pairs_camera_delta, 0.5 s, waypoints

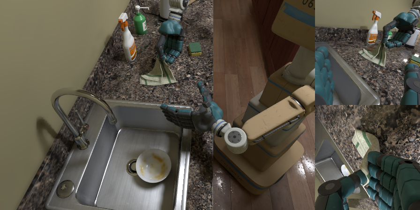R 33 -247 1062, -25 90 36, 68 -10 72, 0, tips 0 -12 177, 43 11 183, 14 11 183, -14 11 183, -43 11 183. L 115 -20 865, -56 -53 64, 76 -63 15, 156, tips 0 97 180, 43 -93 183, 14 -93 183, -14 -93 183, -43 -93 183. Camera 1650, -8 -64 -77

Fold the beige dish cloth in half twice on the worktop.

R: position x=+24 y=+1 z=+47 rotation rx=+2.2 ry=+1.8 rz=-1.9 thumb thumb_x=+0 thumb_y=+14 thumb_z=-6 index index_x=+0 index_y=-6 index_z=-2 middle middle_x=+0 middle_y=-6 middle_z=-2 ring ring_x=+0 ring_y=-6 ring_z=-2 little little_x=+0 little_y=-6 little_z=-2 | L: position x=+0 y=+0 z=+0
